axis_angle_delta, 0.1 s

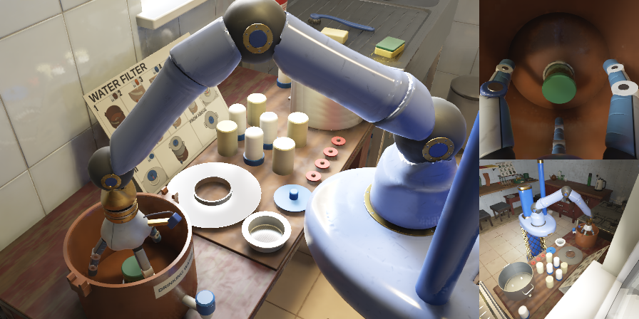R 418 386 71, 0 0 -100, -34 94 0, 142, tips 0 -82 147, 71 41 147, -71 41 147. Base. Camera -144 671 805, 54 -57 -62, -73 -68 -1

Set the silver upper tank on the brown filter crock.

position: 0.0 0.0 0.2; thumb: 0.0 0.0 0.0; index: 0.0 0.0 0.0; middle: 0.0 0.0 0.0
base: 0.0 0.0 0.0
